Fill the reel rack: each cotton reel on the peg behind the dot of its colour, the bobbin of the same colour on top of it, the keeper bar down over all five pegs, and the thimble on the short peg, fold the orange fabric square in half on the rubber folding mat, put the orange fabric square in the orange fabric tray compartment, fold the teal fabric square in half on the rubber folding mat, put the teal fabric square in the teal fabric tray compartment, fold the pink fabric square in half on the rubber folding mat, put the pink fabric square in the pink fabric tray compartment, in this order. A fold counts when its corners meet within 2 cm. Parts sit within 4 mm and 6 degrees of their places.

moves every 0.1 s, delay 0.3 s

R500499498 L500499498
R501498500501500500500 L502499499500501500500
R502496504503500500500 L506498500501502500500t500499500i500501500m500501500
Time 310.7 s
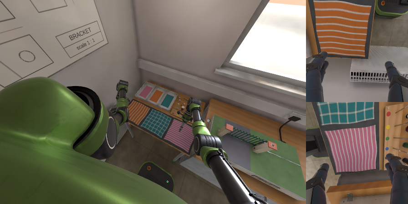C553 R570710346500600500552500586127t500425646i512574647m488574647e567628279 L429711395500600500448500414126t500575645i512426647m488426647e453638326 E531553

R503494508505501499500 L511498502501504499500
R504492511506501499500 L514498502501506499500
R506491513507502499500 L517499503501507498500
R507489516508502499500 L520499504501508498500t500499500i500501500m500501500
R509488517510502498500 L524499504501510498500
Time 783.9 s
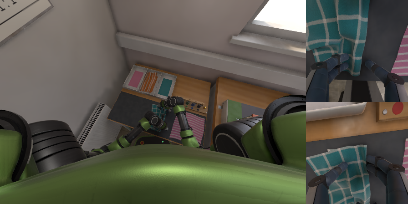C566 R524715330502600499594498466042t500470646i512529647m488529646e556653240 L515715290501600500594499466037t500528646i512474646m488473647e433653239 E497566

R501500499502500504500t500503499i500498500m500498500
R502500499t500510498i500494499m500495499
R503501498500500501500t500514496i500491498m500491498
R503501498t500514496i500490498m500490498 Lm500502500
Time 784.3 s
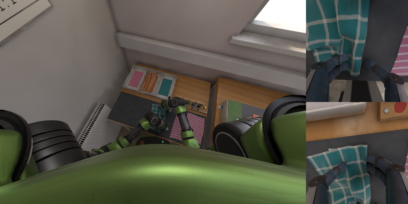C566 R524715329496600501594505466045t500468646i512529646m488529646e556653237 L515715290501600500594499466037t500528646i512474646m488473647e433653239 E497566

R503501499499500499500t500510497i500491498m500491498
R501502499499500496500t500507499i500493499m500493499
R500503500498500494500t500502501i500497500m500497500
R499503500498500493500t500499502i500500501
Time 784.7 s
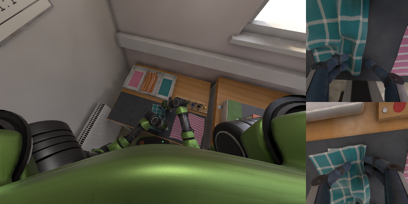C566 R525715329494600501594506466021t500482642i512520645m488520645e556653237 L515715290501600500594499466037t500528646i512474646m488473647e433653239 E497566

R499502500498500494500t500497502m500501501
Ri500502502m500501502 Lm500501500
Rt500496502m500501501
R500501499t500495502m500501501
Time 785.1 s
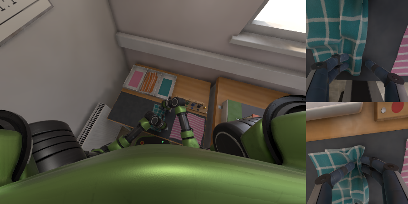C566 R526716329501600499594499466013t500486642i512516644m488516644e556653239 L515715290501600500594499466037t500528646i512474646m488474647e433653239 E497566

R500501499500500500500
Rt500495503
Ri500502501m500502501
hold
Rm500500501
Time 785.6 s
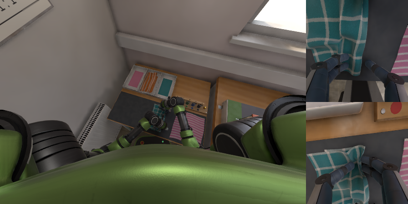C566 R525715329503600499594497466014t500486643i512517646m488517646e556653240 L515715290501600500594499466037t500528646i512474646m488474646e433653239 E497566

hold
Lt500497499i500501500m500502500
R501502499t500494502i500502500m500502500 L501501499t500494498i500504499m500504499
Rt500492502i500503500m500504500 Lt500498500i500501500m500501500
R501501499i500503500 L502501499t500495499i500504499m500504499
Rt500492502i500501500m500502500 L502501498t500501501i500500501m500500501
R501501499500500499500t500492502 L502501498t500497500i500503500m500503500
Ri500499500m500499500 L502501498t500499501m500502501
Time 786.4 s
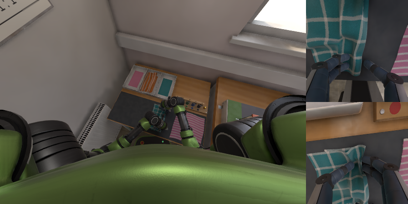C566 R526715329503600499594497466018t500485644i512520646m488520647e556653239 L515715290501600500594499466031t500524645i512475646m488475646e433653239 E497566

Rt500492502 L502501499t500499500i500502500m500501500
Rt500498501m500498500 L502501499t500495498i500504499m500505499
R501501499t500504499i500496499m500496499 L502501499t500498500i500503500m500505500
Rt500508498i500493498m500492498 L502501498t500498501i500504501
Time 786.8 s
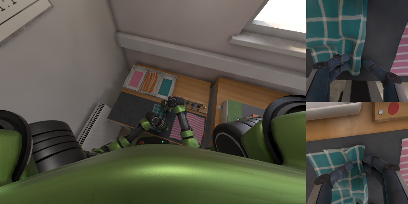C566 R526715329504600499594496466022t500482644i512520646m488521647e556653239 L515715290501600500594499466028t500522645i512477646m488476646e433653239 E497566

R501501499499500499500t500511496i500491497m500491497 L502500498i500503501m500503501
R501500499t500509497i500492498m500492498 L502501498t500498500i500504500m500504500
R501500499 L502501498t500499500i500501500m500502500
R501501499t500500501i500499500m500499500 Lt500496499i500503499m500503499
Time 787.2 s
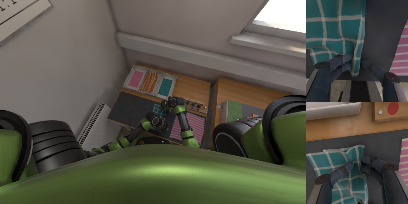C566 R526715329504600499594496466012t500487643i512515645m488515645e556653239 L516715290501600500594499466022t500519645i512480647m488479646e434653240 E497566

Rt500498502i500501501m500501501 Lt500499500i500502500m500503500
R500501499t500496503i500502502m500503502 L501501499t500497499i500503499m500503499
Ri500503502 Lt500493497i500507498m500506498
Rt500496502 Lt500499500i500501500m500500501
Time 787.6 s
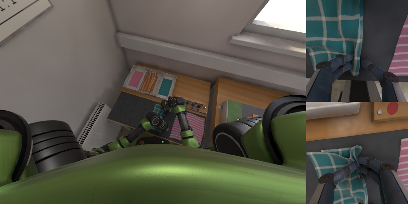C566 R527716329505600498594495466000t500493641i512510644m488510644e556653239 L517715289501600500594499466017t500517645i512483646m488482646e434653240 E497566

Lt500498500i500502500m500502500
Rt500496503 Lt500497499i500503499m500503499
Rt500495503m500502501 Lt500497499i500502499m500502499
Rt500498501i500499500m500499500 Lt500495498i500504499m500504499
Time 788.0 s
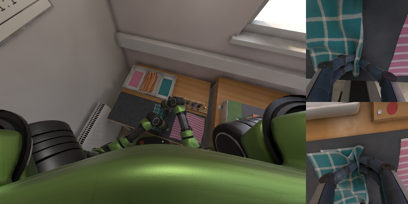C566 R527716329505600498594495466003t500492643i512512645m488511646e556653239 L517715289502600500594499466010t500513644i512486646m488485645e434653240 E497566

Rt500503499i500495498m500495498 Lt500493497i500506498m500506498
R500501499t500507497i500491497m500491497 Lt500493497
Lt500494498i500505499m500506499
Rt500506498 L500501499
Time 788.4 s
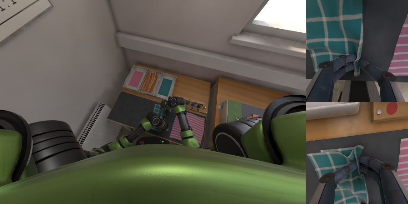C566 R527715329504600498594495466003t500492643i512512646m488512646e556653239 L517715289502600500594498466004t500509643i512489645m488487645e434653240 E497566

Ri500494498 Li500505499
Rm500494498 Lt500495499m500504499
Rt500506497 Lt500495498i500506498
R500501500 L500501499t500494498m500505498
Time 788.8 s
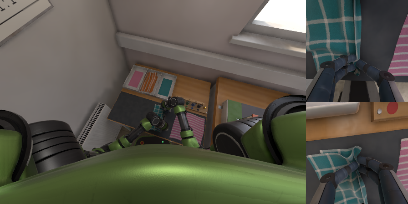C566 R527716328505600498594495466000t500494643i512509645m488508645e556653239 L517715289502600500594498466000t500506642i512491645m488491644e434653240 E497566

Ri500493498
hold
R500500500
Li500507498
L500500499
Rt500507497
L500501499
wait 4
R500498500 L500498499
R500495500 L499495499
R500491500501500501500 L498491500
R499488500501500502500 L497488501t500494497
R498486500501500502500m500493497 L495486501m500505499
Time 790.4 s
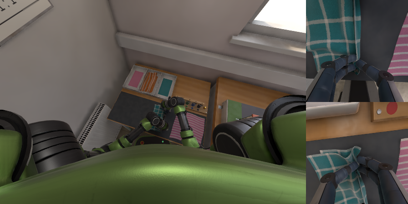C566 R527715329505600498594495466000t500494643i512508645m488508645e556653239 L517714289502600500594498466000t500505642i512491645m488492644e434653240 E497566

R498486500501500502500 L493487501500500501500
R498486501501500502500 L492488501
R498487501501500502500 L492489502t500494498i500507497m500505498
R497488502 L493490501
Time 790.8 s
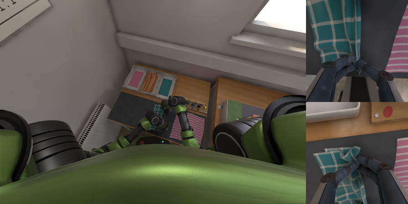C566 R526711329502600499594498466000t500494643i512508645m488508645e556653238 L515710290502600500594499466000t500505642i512492645m488493645e433653239 E497566

R498491501 L494492501
R498494501 L497495500
hold
L500499499t500494497
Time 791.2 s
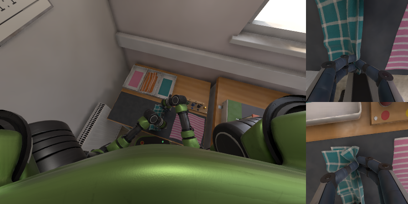C566 R526706329501600500594500466000t500494643i512508645m488508645e556653238 L513706291501600500594499466000t500505642i512492645m488493645e433653238 E497566

hold
hold
R499495499 L499495499
R498490500 L497490500
R497482501 L496482501
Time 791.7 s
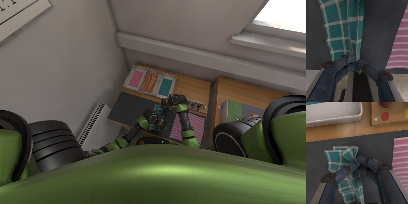C566 R525706330501600500594499466000t500494643i512508645m488508645e556653239 L513706291501600500594499466000t500505642i512492645m488493645e433653238 E497566

R495476501 L494476501
R494473502 L493473502
R492472502 L492472502
R491472503 L491473503
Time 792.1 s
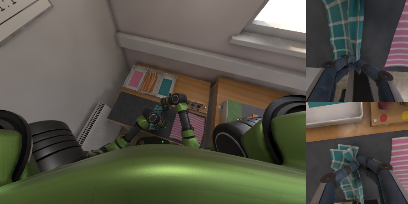C566 R525702330501600500594500466000t500494643i512508645m488508645e556653239 L512702291501600500594499466000t500505642i512492645m488493645e433653238 E497566

R489473503 L490473504
R487474504 L488474505
R485475505 L486475505
R484475505500500501500 L485476506
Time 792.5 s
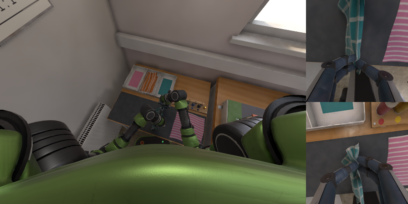C566 R521691331501600500594499466000t500494643i512508645m488508645e556653243 L508691293501600500594499466000t500505642i512492645m488493645e434653237 E497566

R485476505 L485477506
R487481504 L487481504
R490486503m500494498 L490486503
R494492501 L494492501
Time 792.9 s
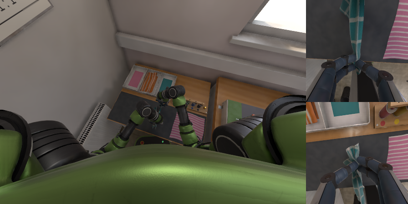C566 R516682333500600500594500466000t500494643i512508645m488508645e555654248 L503682295501600500594499466000t500505642i512492645m488493645e435653237 E497566

hold
hold
hold
hold
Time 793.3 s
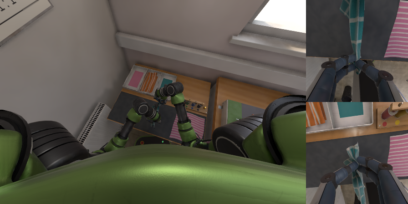C566 R513679334500600500594500466000t500494643i512508645m488508645e555654251 L501678296501600500594499466000t500505642i512492645m488493645e436653237 E497566

hold
hold
hold
hold
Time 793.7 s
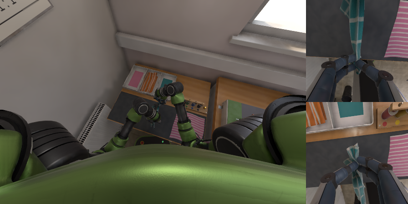C566 R513679334500600500594500466000t500494643i512508645m488508645e554654251 L501678296501600500594499466000t500505642i512492645m488493645e436653237 E497566

hold
hold
R500499499
hold
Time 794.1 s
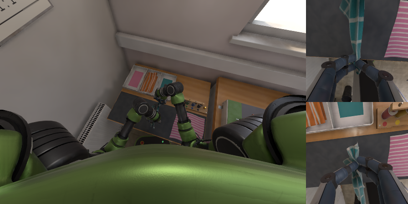C566 R513679334500600500594500466000t500494643i512508645m488507645e554654251 L501678296501600500594499466000t500505642i512492645m488493645e436653237 E497566

R500498502 L500499501
R500497505 L500498505
R499496511501500499500 L499496511
R498495516 L498495516500499500500
R498494522502500499500 L498493521
R498492526502500499500 L497492526
R497491531503499499500 L497492531501500500500
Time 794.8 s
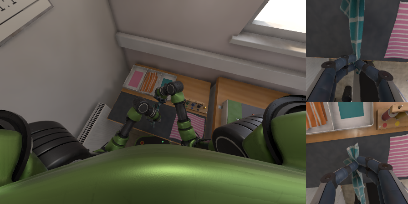C566 R513678337500600501594500466000t500494643i512508645m488507645e553654255 L500678299501600500594499466000t500505642i512492645m488493645e438654240 E497566

R497491534504499499500 L497492534502499500500
R497492536504499499500 L497493536
R497493537504500499500 L497494537502499500500
R497495537505500499500 L497495538
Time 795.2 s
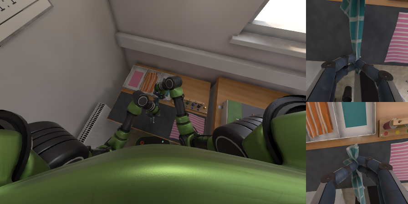C566 R512675347501600503594500466000t500494643i512508645m488507645e550653265 L500675309501600500594499466000t500505642i512492645m488493645e443654247 E497566

R497496538505499499500 L497496538502499500500
R497497537505499499500 L498497538502499500500
R498498537505499498500 L498499537502499500500
R498499537505499498500 L498499537502500500500
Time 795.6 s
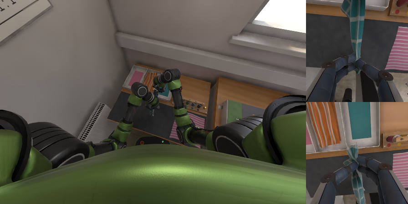C566 R511673360503600508594500467000t500494643i512508645m488507645e548651275 L499673322501600502595499467000t500505642i512492645m488493645e448653258 E497566

R498499538504499499500 L497499537502499500500
R498498538504499499500 L497499538502499500500
R498498538504500499500 L497500538502499500500
R498499538504500499500 L498500538502500500500
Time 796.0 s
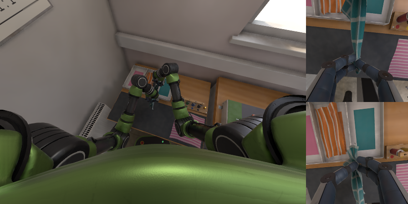C566 R511673372505599513595500468000t500494643i512508645m488507645e546649282 L498673334501600503595500468000t500505642i512492645m488493645e451652265 E497566

R498500538503500499500 L499499537502500500500
R499500538 L499500538
R500500538 L500501538
R502501538 L502502538
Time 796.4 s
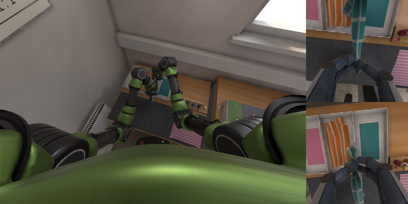C566 R510673388506598517595500469000t500494643i512508645m488507645e543644294 L497673350501600505595500469000t500505642i512492645m488493645e454648278 E497566

R504502538 L504502537
R506503536 L506503535
R507504533 L507503532
R507504528 L507504527
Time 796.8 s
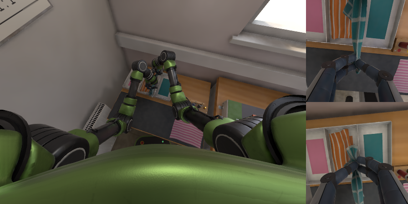C566 R510674402506598518595499469000t500494643i512508645m488507645e542637306 L497674364501600506595501469000t500505642i512492645m488493645e456643289 E497566

R507503523 L507503523
R506502517 L506503517
R505502512501500500500 L505502513
R503501507 L503502507
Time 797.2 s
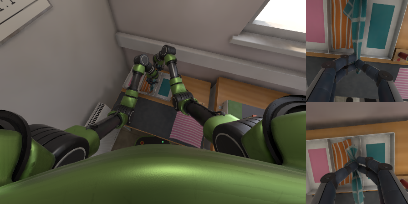C566 R510677412506598518595500470000t500494643i512508645m488507645e541631313 L498677374501600506595501470000t500505642i512492645m488493645e458639296 E497566

hold
hold
hold
hold
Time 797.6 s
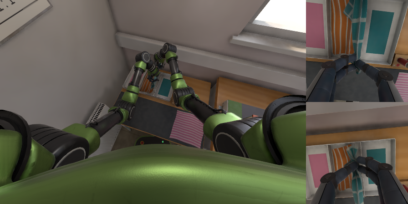C566 R512678417506598518595500470000t500494643i512508645m488507645e541629316 L499678379501600506595501470000t500505642i512492645m488493645e459637299 E497566

R500499499
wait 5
R499501499 L499501499
R497503500 L498503500
R496506501 L496506500
R495508501 L495509501
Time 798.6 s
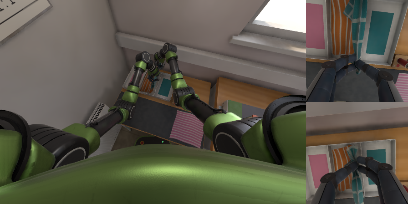C566 R512678417506598518595500470000t500494643i512508645m488507645e541629316 L500678379501600506595501470000t500505642i512492645m488493645e459637299 E497566

R494511501 L494512501
R494513501 L494514501
R496516500 L497516500
R500517499 L501518499
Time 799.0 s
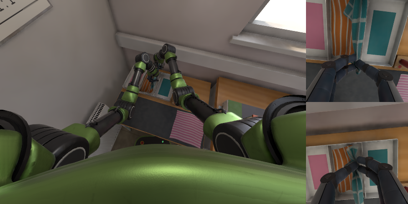C566 R511680418506598518595500470000t500494643i512508645m488507645e541628317 L498681380501600506595501470000t500505642i512492645m488493645e458637299 E497566

R507516496 L508516496
R513513494 L514512494
R517509492 L518508492
R519506492 L519505491
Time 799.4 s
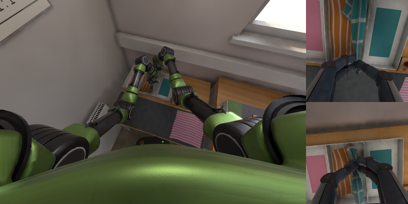C566 R510687418506598518595500470000t500494643i512508645m488507645e540628317 L498687380501600506595501470000t500505642i512492645m488493645e458637298 E497566

R520505491 L519504491
R520505491499500500500 L519504491
R519505491 L519506492
R518506492 L518507492
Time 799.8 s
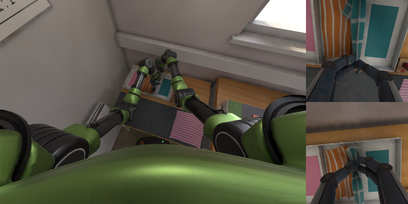C566 R516690416506598519595500470000t500494643i512508645m488507645e542630315 L504690378501600506595501470000t500505642i512492645m488493645e460638297 E497566

R518507492 L518508492
R518508492499500501500 L517508492
R518510492 L517509492
R518510492 L517509492
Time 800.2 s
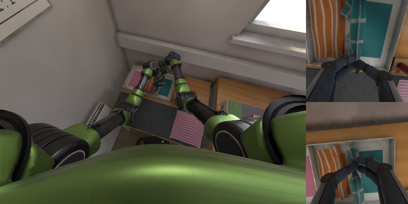C566 R523692413506598518595500470000t500494643i512508645m488507645e546633312 L511692376501600506595501470000t500505642i512492645m488493645e462638296 E497566

R517510492499500500500 L517510492500500499500
R517510492 L517510492
R516511493 L516511493
R515512493499500500500 L516512493
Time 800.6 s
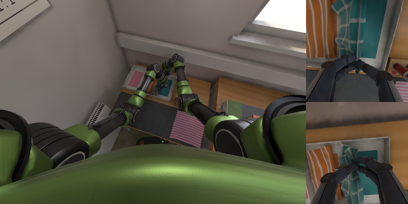C566 R530696411505599517595500470000t500494643i512508645m488507645e549636310 L518696373501600506595501470000t500505642i512492645m488493645e465638295 E497566

R514512494 L514512494500500500500
R513512494 L512511494
R511510495 L510510494
R509508495 L508508495
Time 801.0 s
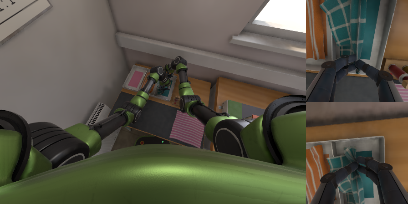C566 R536701409505599515595500470000t500494643i512508645m488507645e552637308 L524701371502600506595500470000t500505642i512492645m488493645e468637295 E497566

R506506496 L506506496
R504504497 L504504497
R502502498 L502502498
hold
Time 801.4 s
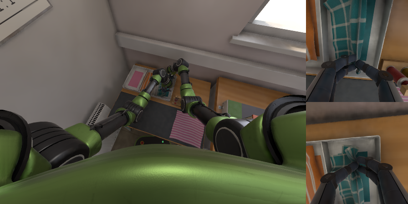C566 R539704407505599515595500470000t500494643i512508645m488507645e553637307 L527704370501600506595500470000t500505642i512492645m488493645e470636296 E497566

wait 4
L499499498
R498498499 L498499498
hold
hold
hold
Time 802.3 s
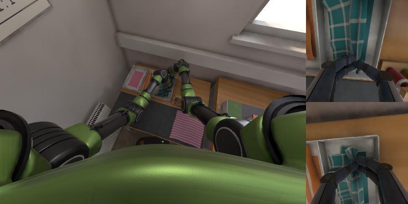C566 R540705407505599515595500470000t500494643i512508645m488507645e553637307 L528705369502600506595500470000t500505642i512492645m488493645e470636296 E497566

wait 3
R502502497 L501502498
R504506496 L502506497
R506510496 L505510497
R507511496 L506511496
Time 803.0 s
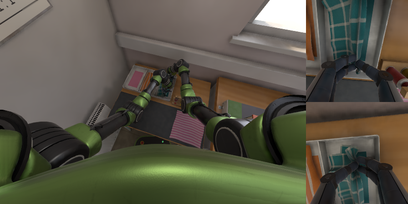C566 R540705407505599515595500470000t500494643i512508645m488507645e553637307 L528705369502600506595500470000t500505642i512492645m488493645e470636295 E497566

R506512497 L506512497
R505512497 L504512496
R503509498 L502509497
R502506498 L501506498
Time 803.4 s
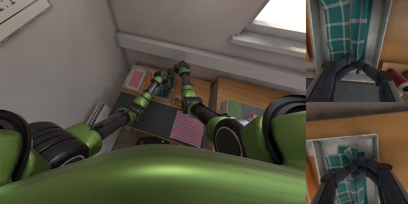C566 R542708406505599515595500470000t500494643i512508645m488507645e554638307 L529708369502600506595500470000t500505642i512492645m488493645e471635296 E497566

hold
L499501498
hold
hold
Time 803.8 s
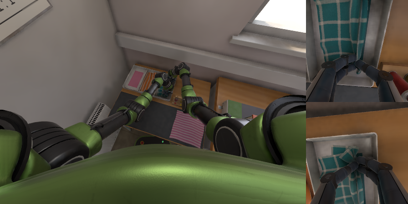C566 R543712406505599515595500470000t500494643i512508645m488507645e555637307 L531712368502600506595500470000t500505642i512492645m488493645e472634297 E497566

L499499499
R499499499
hold
Lt500495498i500507498
Rt500502499i500498499m500498499 L499498499t500499500i500503499m500502500
R499497499t500493502i500505501m500506501 Lt500508502i500495500m500494501
